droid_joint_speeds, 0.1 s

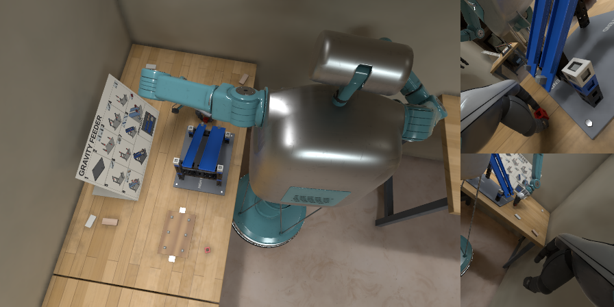R joints 40 43 -42 113 73 -74 -27, 411 -139 210, 0 0 -100, 25 97 0, 21, tips 15 22 125, 15 73 125, 6 43 74. L joints 62 73 -115 88 137 -42 -126, 252 383 16, 0 0 -100, 19 98 0, 6, tips 15 -31 124, 15 -62 126, 6 -44 70. Torso joints 377. Base. Camera -393 281 1282, 36 -2 -93, 8 -100 5

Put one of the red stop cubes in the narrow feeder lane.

[0.00, 0.00, 0.00, 0.00, 0.00, 0.00, 0.00, 0.77, 0.000, 0.000, 0.000, 0.000, 0.000, 0.000, 0.000, 0.000, 0.000, 0.00, 0.00, 0.00, 0.00, 0.00, 0.00, 0.00, 1.00, 0.000, 0.000, 0.000, 0.000, 0.000, 0.000, 0.000, -0.001, -0.017, 0.000, 0.000, 0.000, 0.00]
